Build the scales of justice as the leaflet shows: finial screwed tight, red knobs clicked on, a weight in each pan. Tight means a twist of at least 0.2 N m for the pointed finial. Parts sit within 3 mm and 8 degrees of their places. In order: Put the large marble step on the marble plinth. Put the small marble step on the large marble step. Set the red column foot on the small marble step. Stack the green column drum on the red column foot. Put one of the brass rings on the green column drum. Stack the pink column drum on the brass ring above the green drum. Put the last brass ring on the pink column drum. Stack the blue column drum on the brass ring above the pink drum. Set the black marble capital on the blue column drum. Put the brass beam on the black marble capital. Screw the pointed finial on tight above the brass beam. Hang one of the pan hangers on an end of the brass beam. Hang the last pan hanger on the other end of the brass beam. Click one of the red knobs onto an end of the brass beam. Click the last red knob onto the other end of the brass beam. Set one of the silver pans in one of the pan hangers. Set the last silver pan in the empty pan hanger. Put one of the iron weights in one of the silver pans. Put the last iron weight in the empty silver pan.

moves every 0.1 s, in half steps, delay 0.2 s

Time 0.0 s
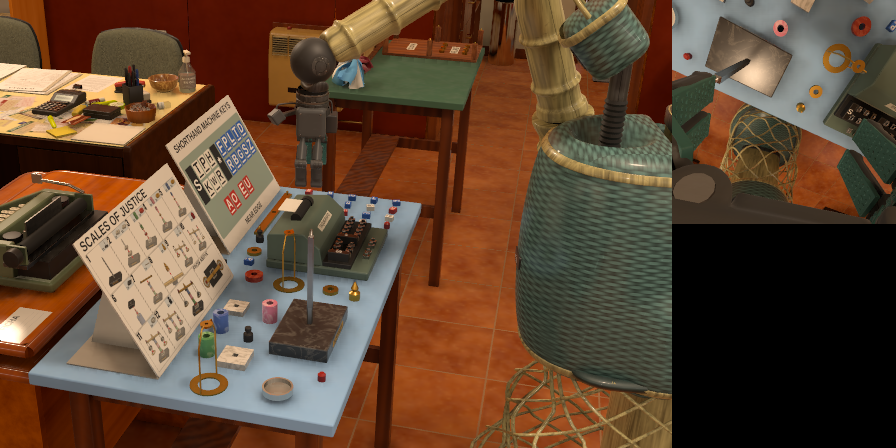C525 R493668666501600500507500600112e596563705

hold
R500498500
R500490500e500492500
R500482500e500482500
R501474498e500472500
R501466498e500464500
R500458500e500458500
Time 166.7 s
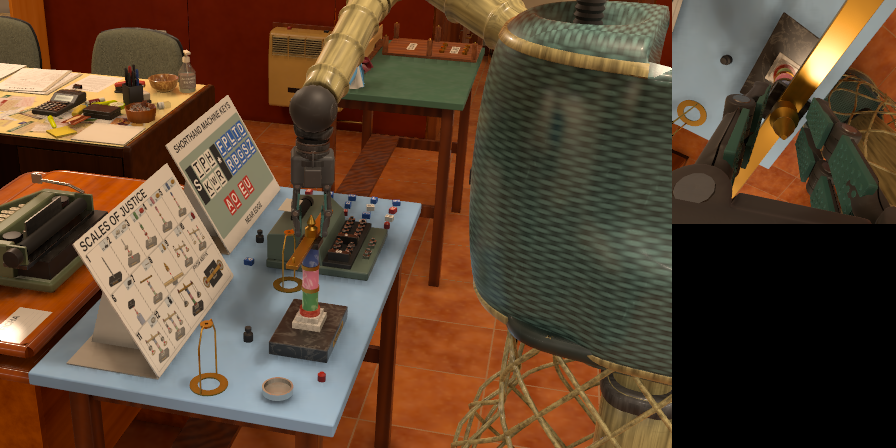C525 R494685644500600500600500503036e542576741

R485488564500512500500e549498532
R480508583500516500500e554514538
R479526592501516498500e550524537
R477534590501516498500e545526534
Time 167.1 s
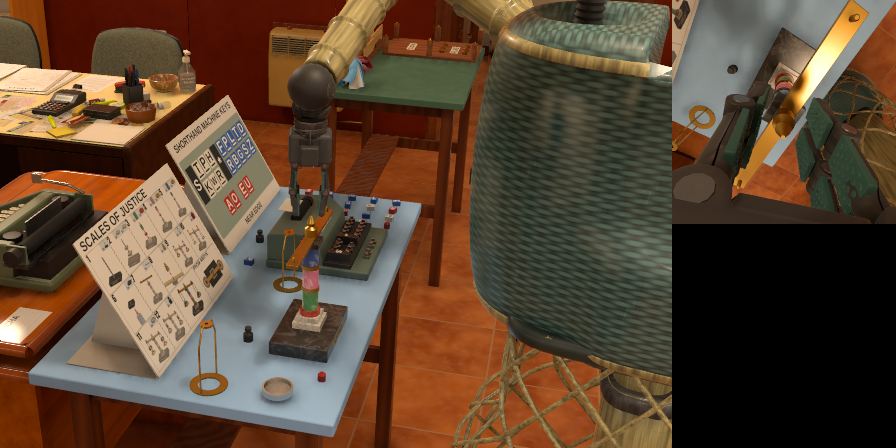C525 R491678654500600500600500496036e553574748

R477542588500518500500e540530530
R477548583502518501500e534536528
R480556580502518501500
R481560578502518501500
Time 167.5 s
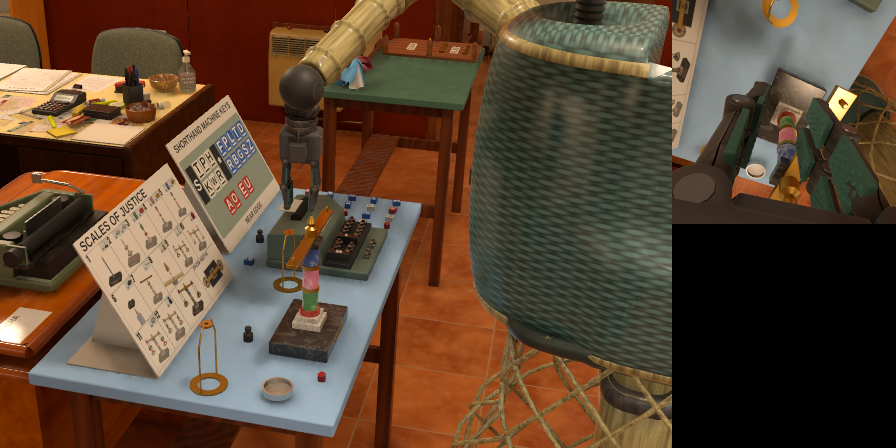C525 R487684672501600500599499485036e561579753

R482560574502516501500
R484558568502516501500e515538514
R486548555500514500500
R489536542500510500500
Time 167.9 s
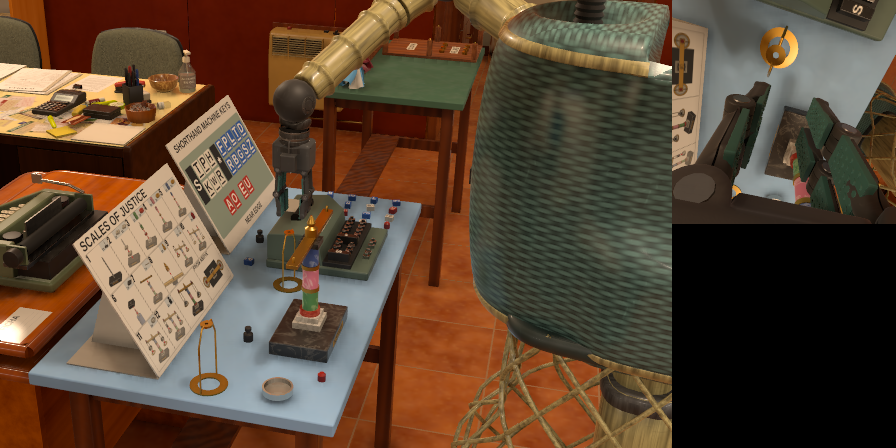C525 R483699691501600500596499471036e566588758

R492520524
R498506506502502501500
hold
hold
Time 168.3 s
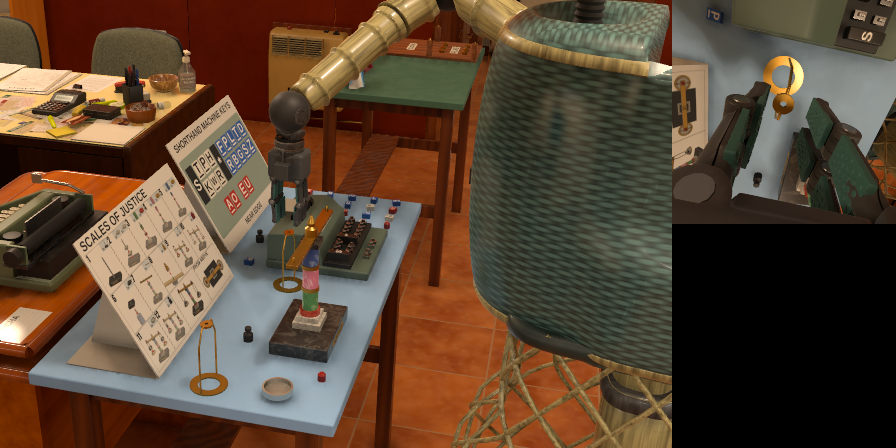C525 R482705698501600500594499466036e567591759

hold
hold
hold
R500500497
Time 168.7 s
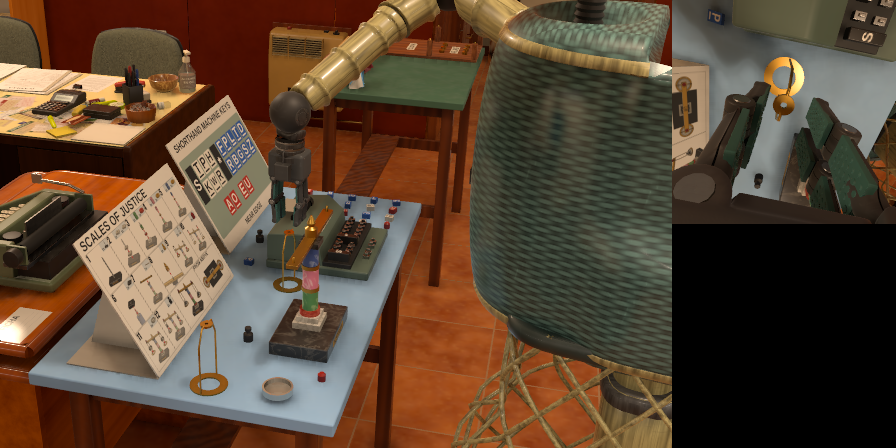C525 R482705698501600500594499465036e567591759

hold
hold
hold
R498518499
R500536497500502500500
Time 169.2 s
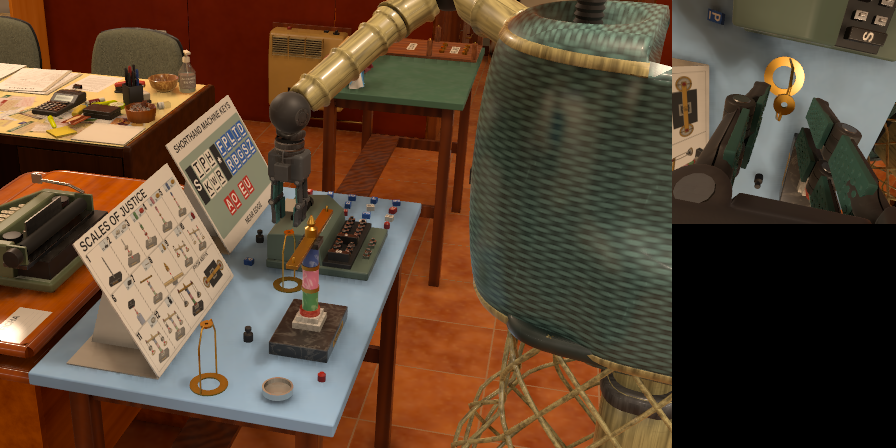C525 R482705698501600500594500465036e567591759

R501540498
R500530500e493520500
R500516500
hold
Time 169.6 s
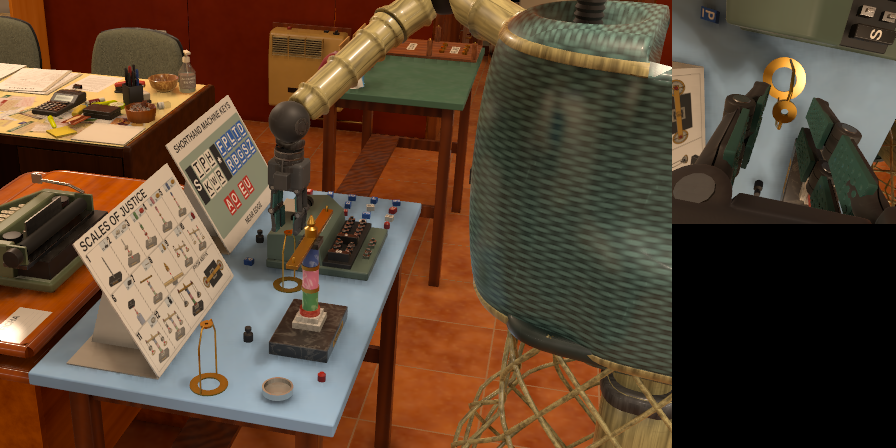C525 R481711698501600500593499464036e565593759

hold
hold
R501498498500500500474
hold
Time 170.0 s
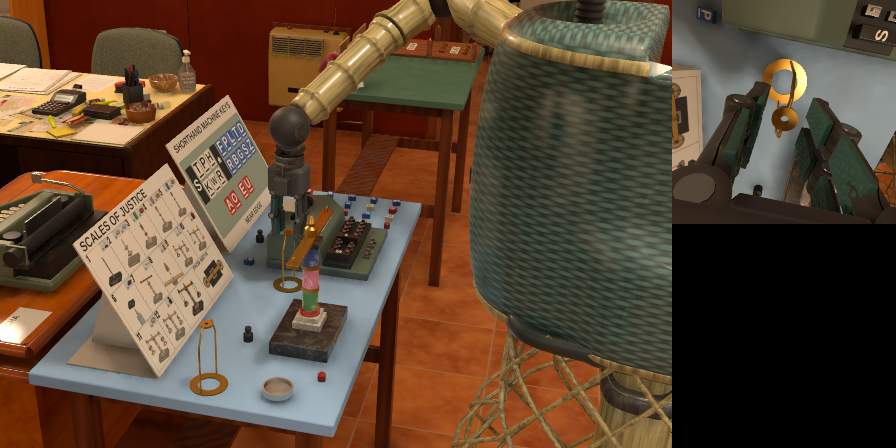C525 R481713698501600500593499464036e565595759

hold
hold
R498496499
R498476499500496500500
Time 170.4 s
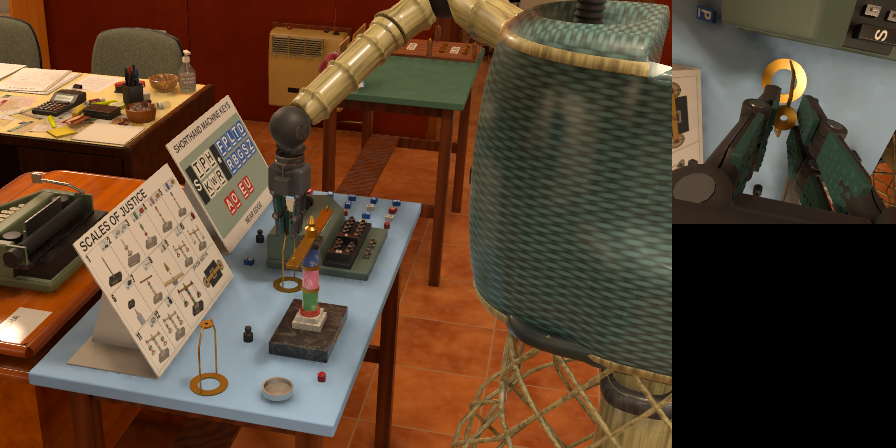C525 R482713698501600500593500464018e565595759

R501456498500488500500
R507454498500478500500
R510462497500468500500e518484503
R508468499500462500500e516494505
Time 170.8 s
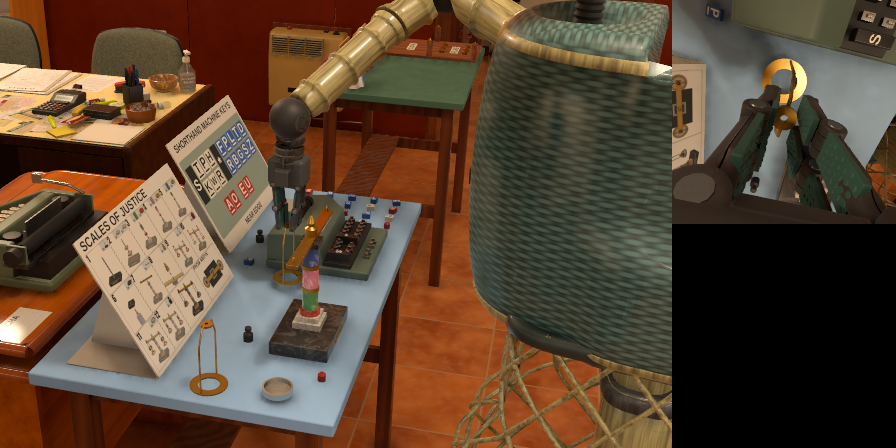C525 R482707698500600500595500470018e566592759

R511470498500462500500
R514470498500462500500
R515472496501462498500
R518472493501462498500e519488504
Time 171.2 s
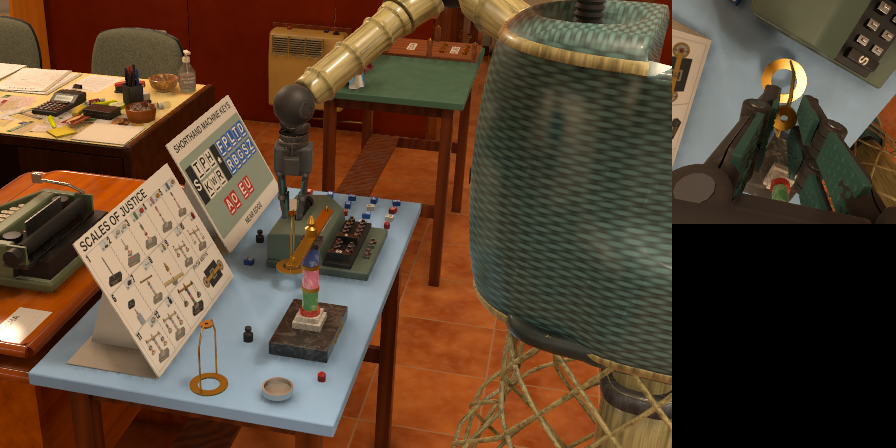C525 R484701698500600500600500497018e570589760

R519474492500462500500e521494506
R520476493500462500500e521492506
R523478492500462500500e518488503
R523480490500464500500e519492504
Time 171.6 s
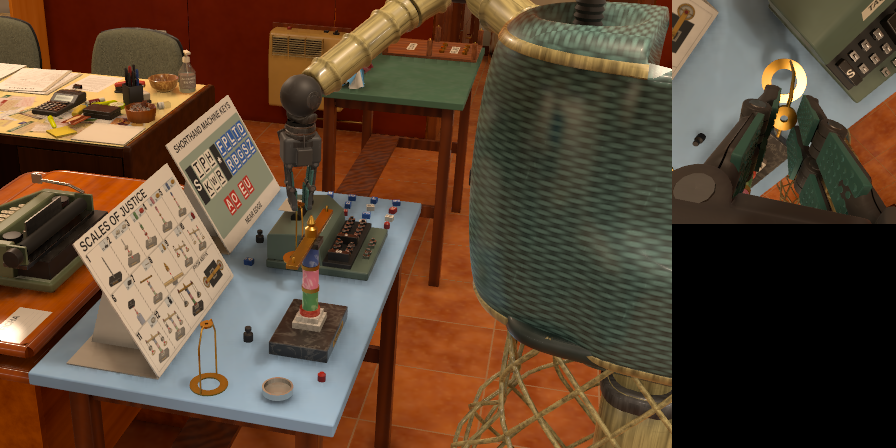C525 R488695697501600500597499526018e574587761

R521480488500464500500e516496505
R524482488500462497500e515494504
R526482489500462497500e515496504
R524482488500462500500
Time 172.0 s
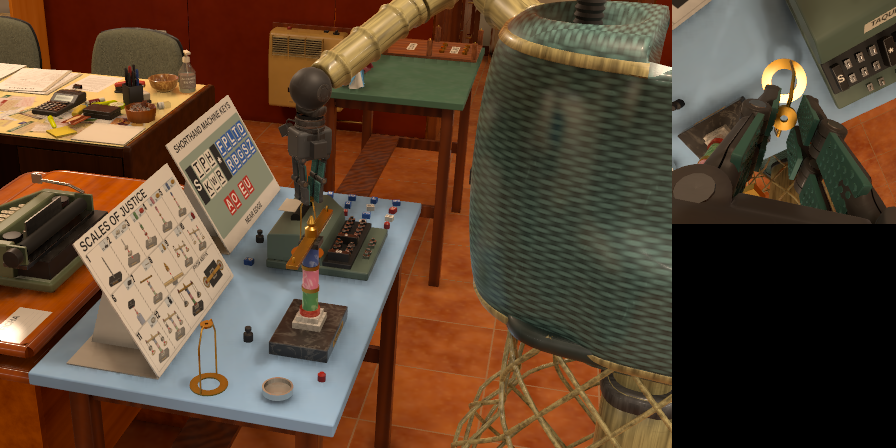C525 R493691695501600500586499552018e578585762

R522482487500462500500
R525484484500462500500
R523484482500462500500
R522484481500462500500e510494500
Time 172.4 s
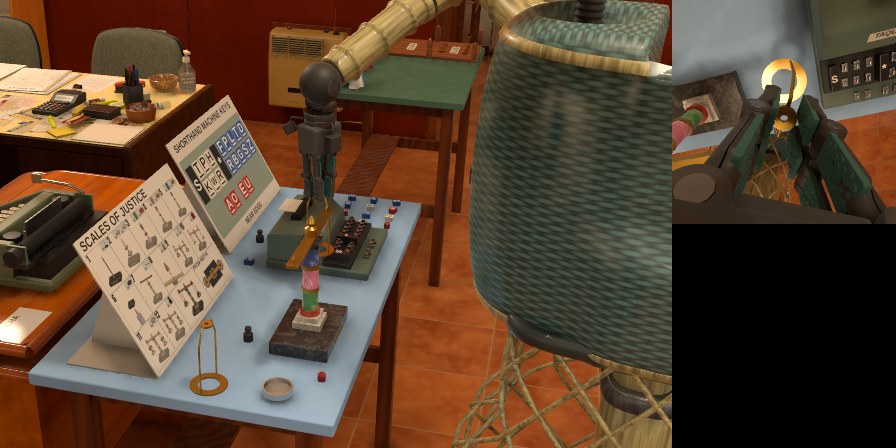C525 R498687692501600500567499574018e582583763

R520484480500464500500e507498500
R518486476501464498500e500496500
R512488471501464498500
R504490455498470499500
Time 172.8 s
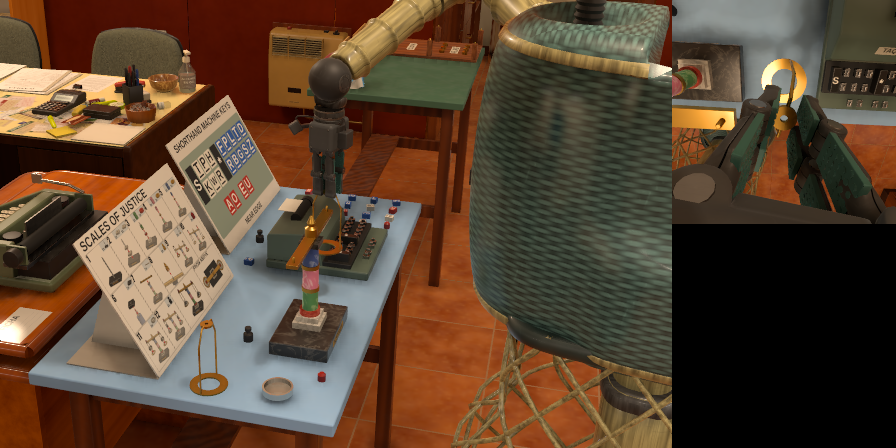C525 R503684688501600500544499590018e584582763

R497492440498480499500
R491496438500490500500e444488478
R488498446500496500500e449496481
R493500470
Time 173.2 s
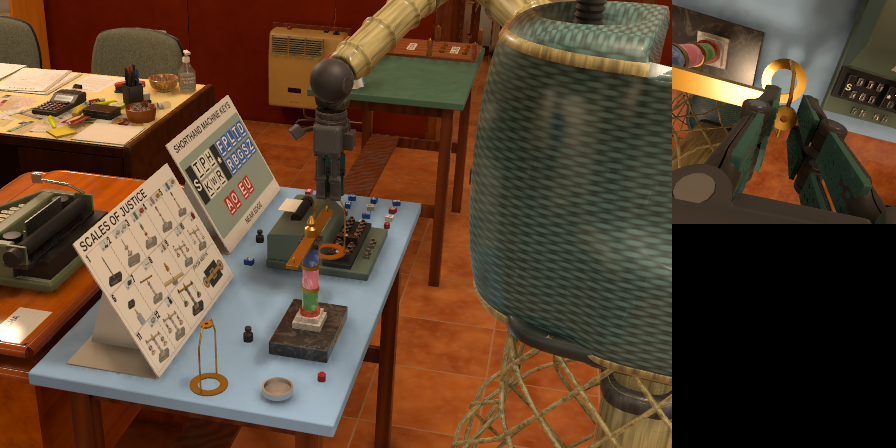C525 R503682678502600501526499596018e578579760

R499500492
hold
hold
hold
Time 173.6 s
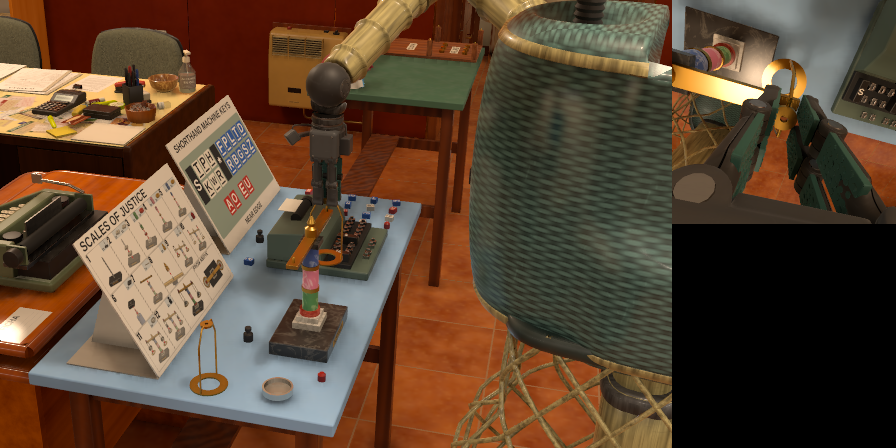C525 R502682673502600500526499597018e571579758

R498502499
R500506500
R502508501
R502508501
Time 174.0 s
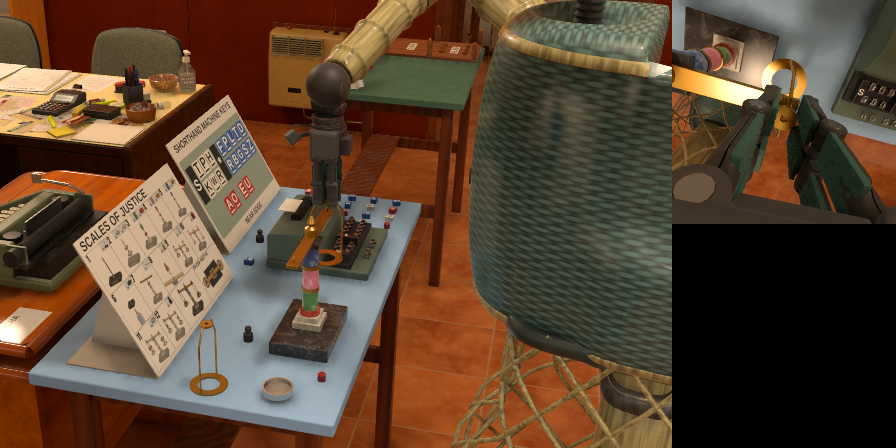C525 R501683673502600501525499597018e571579758

R500508500
R500508500
R500508500
R500508500
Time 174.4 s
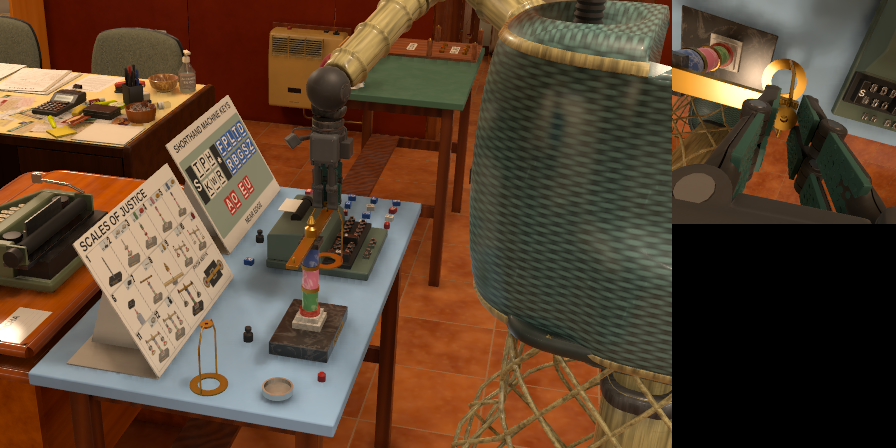C525 R502685673502600500525499597018e571580758

R498508499
R500508497
hold
hold
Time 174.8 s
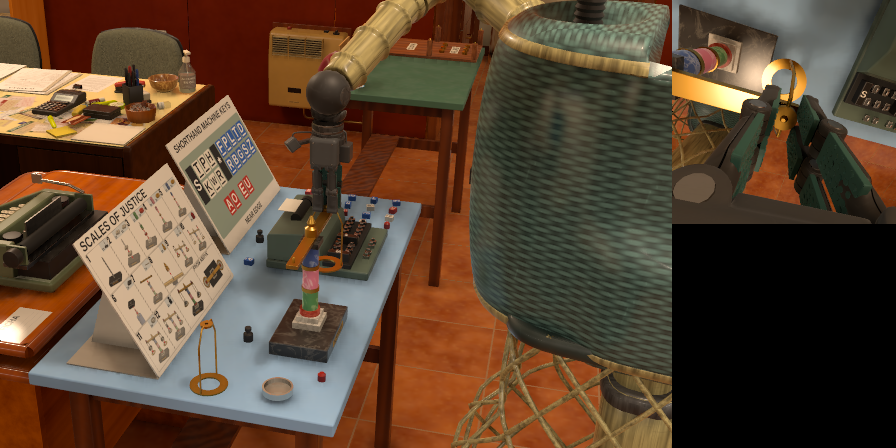C525 R502687673502600500526499597018e569580758

R500498500
hold
R500500500499500502518
hold
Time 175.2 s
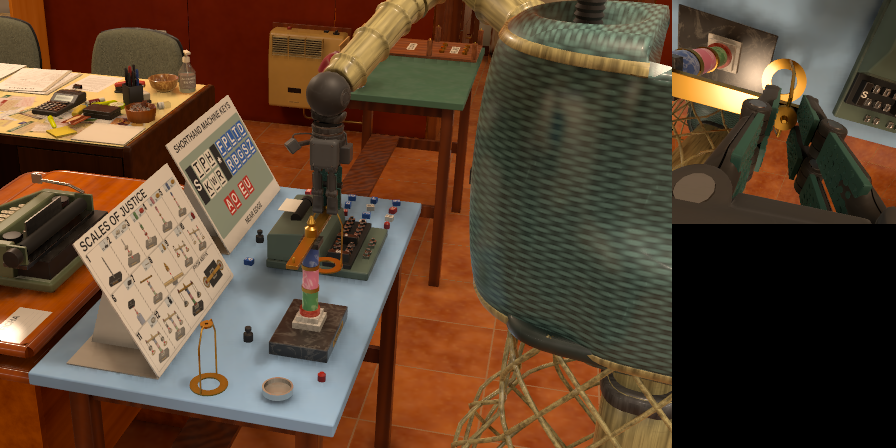C525 R502687673502600500526499597018e570580758

hold
hold
R498496496
R492482491501496498500
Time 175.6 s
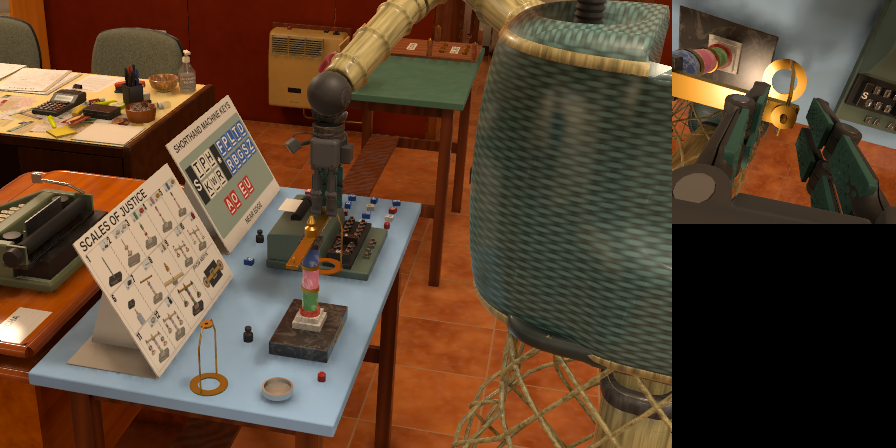C525 R502687673501600500525500597036e570581758

R483468482501490498500e483486490
R464472465500480500500e458486476
R448486453500470500500e434488465
R438494446500464500500e423492459
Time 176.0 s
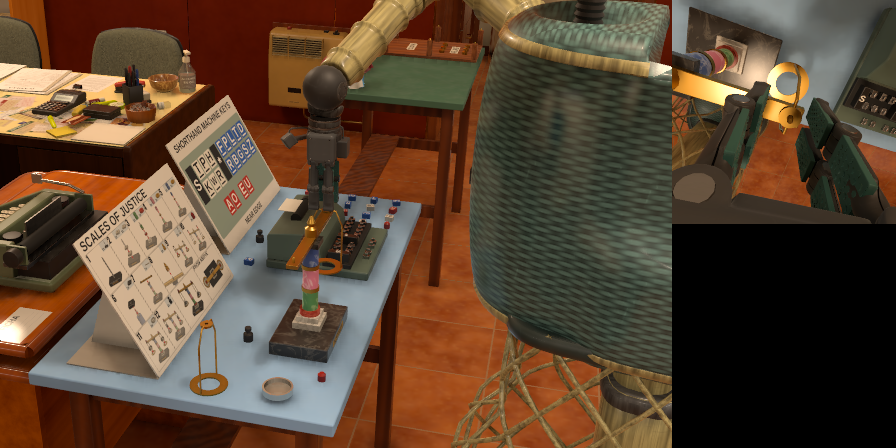C525 R499683671502600500520499598036e568579757

R436498442500464500500e423498459
R438500443500464500500e424500455
R439500444499464502500e429504454
R441502443499464502500e434504455
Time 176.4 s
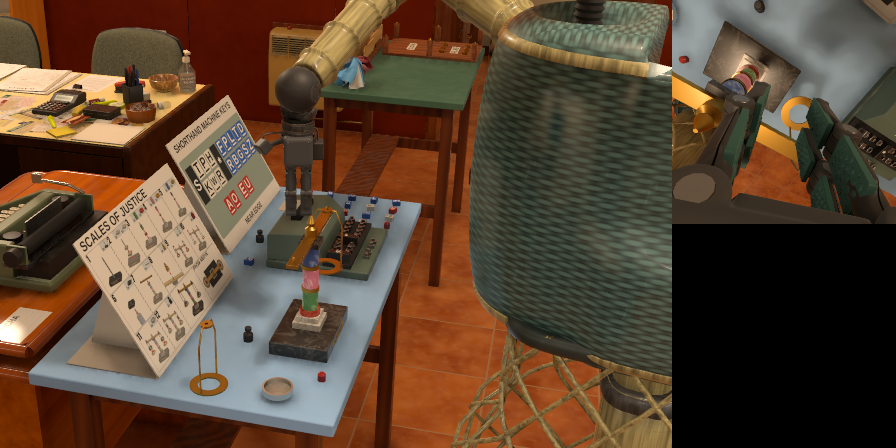C525 R486682659502600501494499600036e553577749

R442506441500464503500e433508452
R444510438500462503500e435512451
R448514436500462500500e436516449
R454520435500464500500e437520447
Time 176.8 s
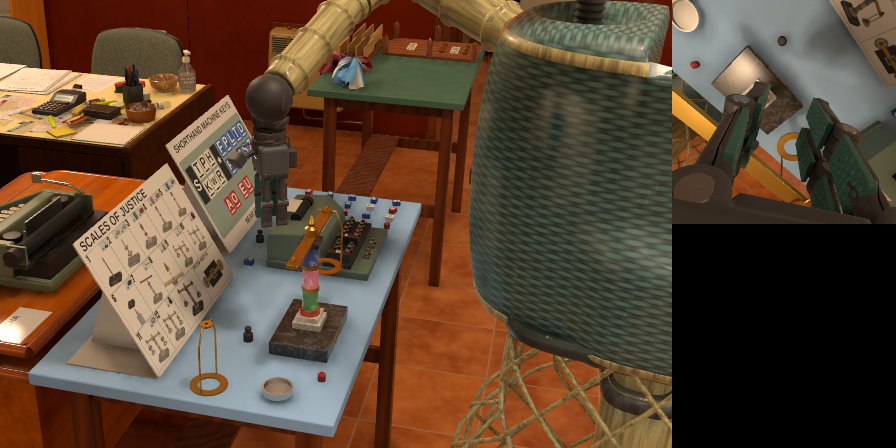C525 R471683646501600501464499593036e533579736

R458524433499464502500e441522448
R463530432499464502500e444524448
R468534433499464502500e447528447
R469534432499464502500e448530443
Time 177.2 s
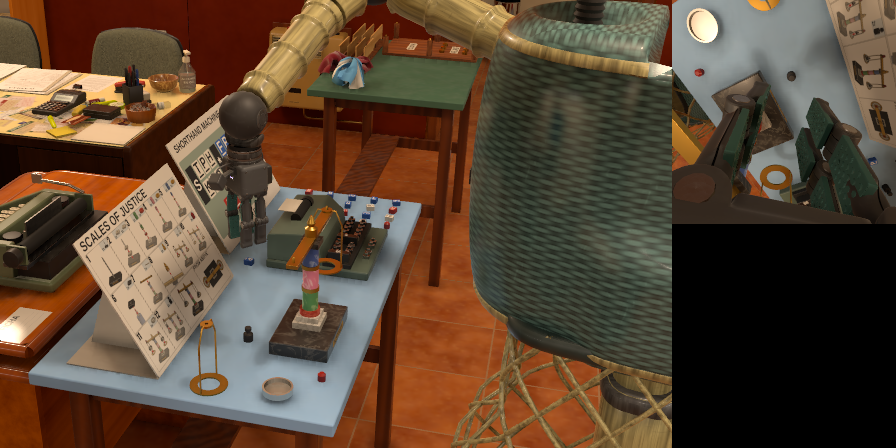C525 R462687633502600501443500582036e523582727

R471536433499464502500e451532443
R471536433499464502500e453532442
R472538431499464502500e456532442
R472538431500462503500e457538440
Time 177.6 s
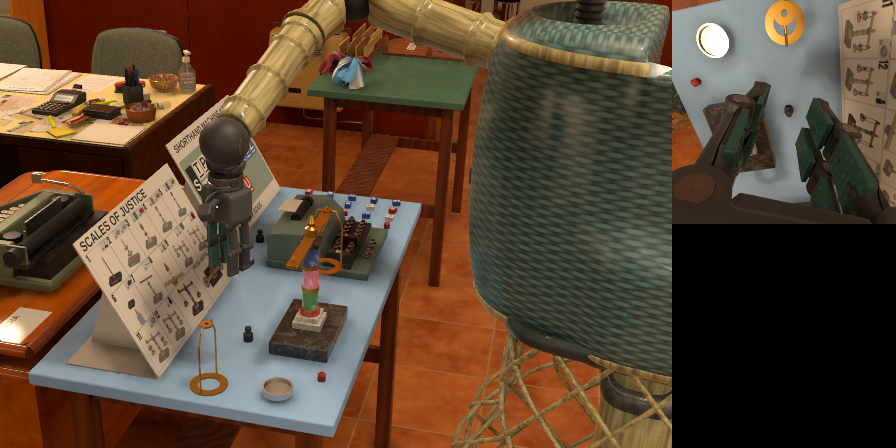C525 R455695619502600501423500564036e511588715

R472536434500464503500
R476530442499470502500
R483524457499476502500
R490512477
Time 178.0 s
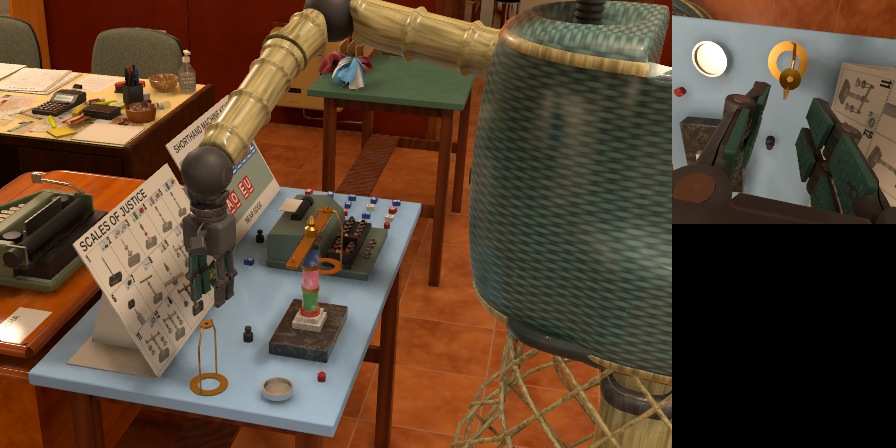C525 R449703605501600502409500541036e502596702

R498504493499496502500e498510499
hold
R502500501500500500500
R500502500
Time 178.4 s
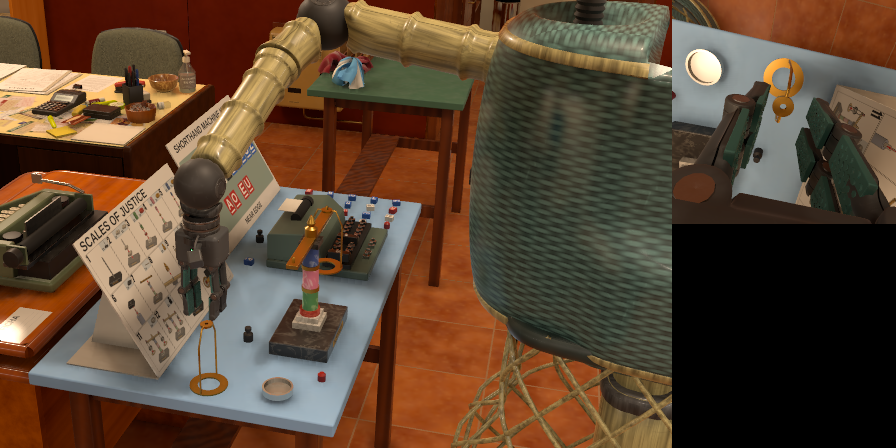C525 R447705601500600501406500533036e499599696

R500518500
R502534501
R502538501e495524494
R500530500e497524498
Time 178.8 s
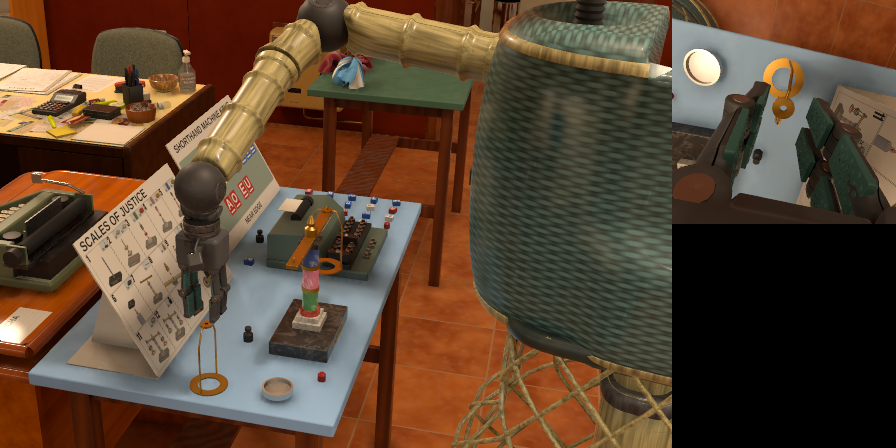C525 R447708601501600502406500533036e498600696

R500516500
hold
hold
hold
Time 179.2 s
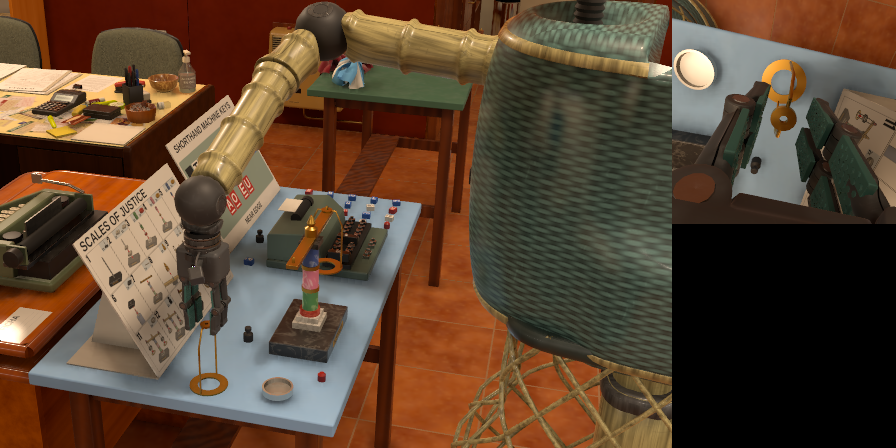C525 R447713601501600501406500533036e498604695

hold
R501500498500500500473
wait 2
R500500500
hold
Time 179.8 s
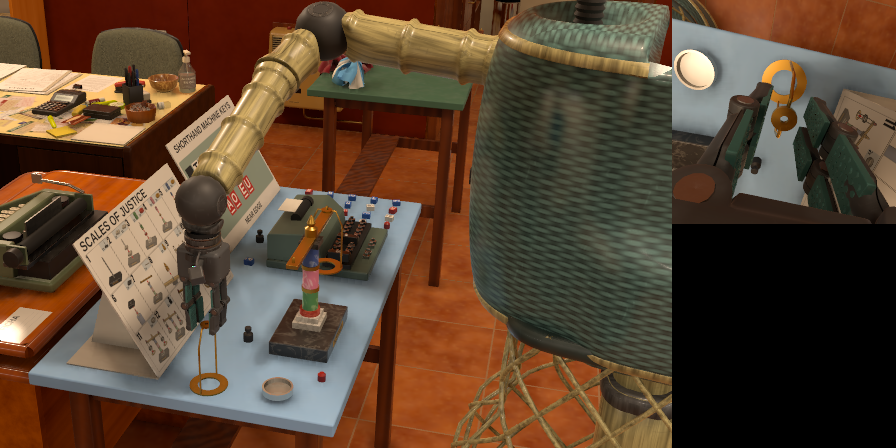C525 R447713601500600501406500533022e498604695

hold
R501486498500502500500
R501462498500506500500
R507448498500514500500e507466508
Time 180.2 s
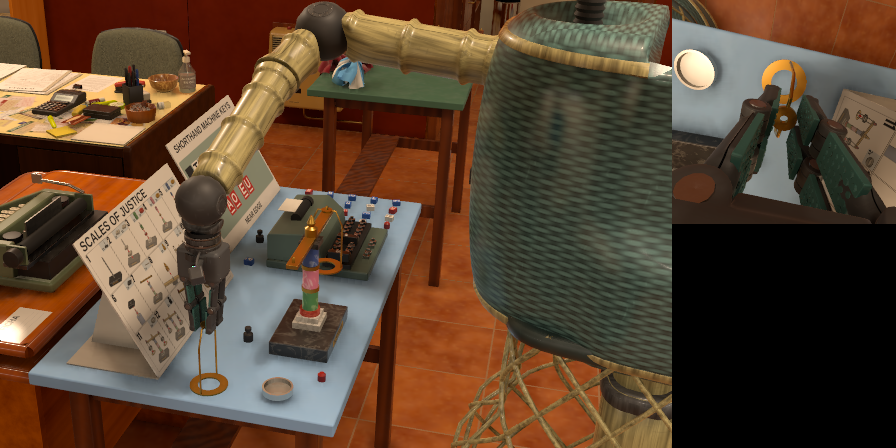C525 R447713601501600501406500533018e498604695

R514454495500526500500e507472508
R520462493500534500500e505476504
R523468492500538500500e505474504
R524468491500538500500e505476504
